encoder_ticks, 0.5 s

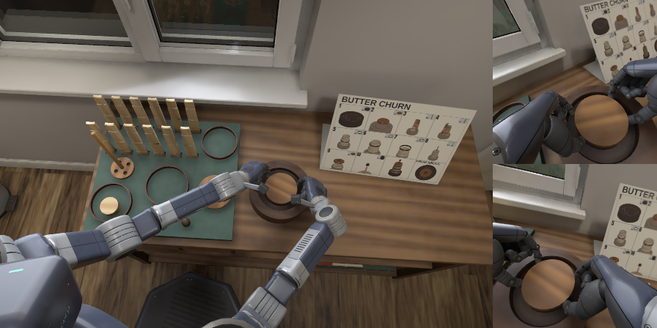R joints 24 22 -2 58 41 -56 -30, 557 -261 81, 0 42 -91, 100 0 0, 29, tips 15 17 125, 16 78 125, 6 44 74, -10 41 66, -22 39 60. L joints -30 35 -14 39 -5 -31 57, 558 -154 79, 0 -42 -91, -100 0 0, 28, tips 13 -18 124, 14 -77 125, 7 -44 66, -10 -41 59, -21 -40 54. Torso joints 765. Base. Camera 160 -213 1195, 37 12 -92, 31 -95 0
2322,2295,2023,2704,2519,1411,1706,29,15,17,125,16,78,125,6,44,74,-10,41,66,-22,39,60,1705,2447,1885,2495,1986,1690,2698,28,13,-18,124,14,-77,125,7,-44,66,-10,-41,59,-21,-40,54,765,0,0,2048

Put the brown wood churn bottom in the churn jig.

2318,2293,2021,2702,2520,1417,1709,14,19,23,124,17,73,125,6,44,74,-10,40,66,-21,39,60,1700,2451,1884,2484,1985,1699,2702,29,16,-16,124,15,-77,125,6,-44,71,-10,-41,64,-21,-39,57,765,0,0,2048
